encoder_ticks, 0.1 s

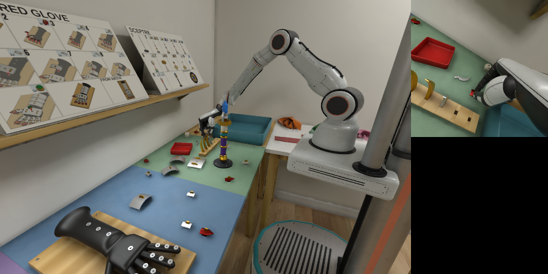R joints 12 44 95 61 25 -88, 742 -40 812, -3 12 -99, 98 22 0, 0, tips 22 57 177, 23 77 178, 9 65 89, -14 61 80, -31 59 72. Torso joints 534. Base. Camera 46 914 1281, 55 -75 -37, -81 -59 0
2185,2549,3124,2739,2332,1043,0,22,57,177,23,77,178,9,65,89,-14,61,80,-31,59,72,534,0,0,2048

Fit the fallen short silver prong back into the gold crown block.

2184,2555,3123,2752,2329,1031,0,23,68,173,25,67,174,9,64,89,-14,61,79,-30,59,72,534,0,0,2048
